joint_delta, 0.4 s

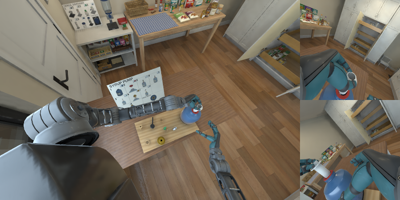R joints 51 40 -95 80 -115 -20 -102, 570 -52 984, 6 96 -27, 100 -6 0, 96, tips 15 -12 123, 21 106 124, 4 106 125, -13 107 122. L joints 8 15 -23 107 6 -44 80, 596 69 1073, 41 -73 -54, -87 -48 -1, 12, tips 16 -29 124, 16 -66 125, 6 -45 63, -10 -43 56. Torso joints 605. Base. Camera 196 51 1668, 25 36 -90, 82 -58 0

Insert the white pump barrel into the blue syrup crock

Rt500500500i500500500 L478488498436485578494488t502480493i502521493m500500500r500500500 B500500500
